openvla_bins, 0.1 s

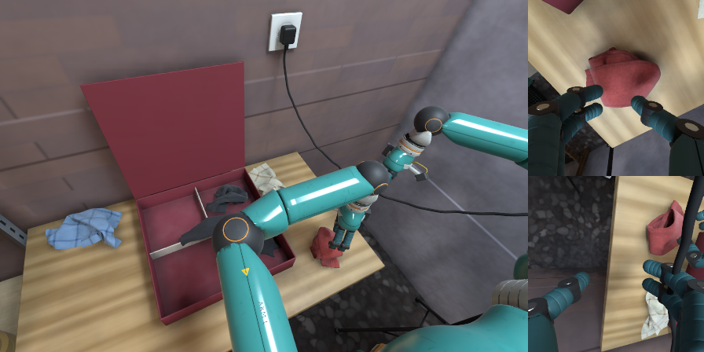R 323 41 755, -34 74 58, -74 17 -65, 59, tips 0 -39 146, 12 38 147, -12 38 147. L 199 165 704, -10 69 72, 22 -69 69, 31, tips 0 26 145, 12 -22 146, -12 -23 146. Base. Camera 1447, 8 -65 -75

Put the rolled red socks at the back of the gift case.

128 128 128 128 128 128 122 128 128 128 128 128 128 128 128 128 128 129 131 128 129 129 95 128 127 127 128 129 127 128 129 127 128 128 128
